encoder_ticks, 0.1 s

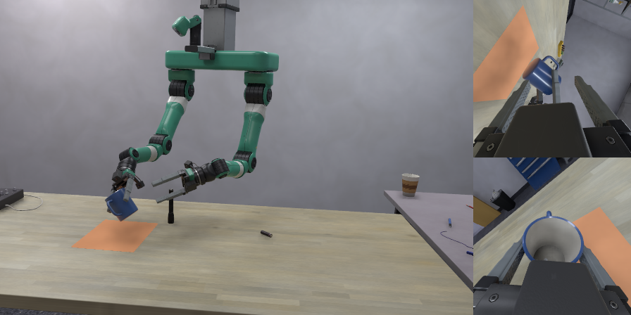R joints -6 33 61 30 -42 8, 607 -53 125, 74 42 -53, 3 -81 -59, 79. L joints 2 17 85 56 -52 62, 534 64 169, 72 -62 -30, 52 21 83, 80. Torso joints 271. Base. Camera 1711 955 585, -88 -44 -19, -45 89 3
1980,2424,2744,2391,1565,2139,79,2075,2245,3011,2684,1459,2751,80,271,0,0,2048

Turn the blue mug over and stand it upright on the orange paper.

1962,2420,2769,2272,1547,2114,69,2075,2246,3011,2684,1459,2750,80,271,0,0,2048
